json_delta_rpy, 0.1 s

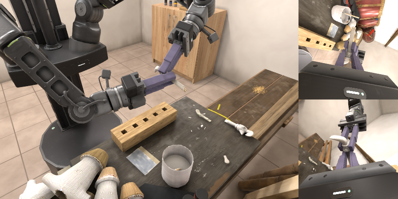R 690 158 966, 25 96 12, 32 -20 93, 12. L 662 160 977, 17 -79 -59, 31 -52 79, 22. Camera 1019 -182 1249, -62 49 -61, 63 78 -1

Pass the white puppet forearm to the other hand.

{"right": {"grip": 0.06}, "left": {"rotation": {"roll": 0.1, "pitch": 0.2, "yaw": 0.0}, "grip": 0.36}}
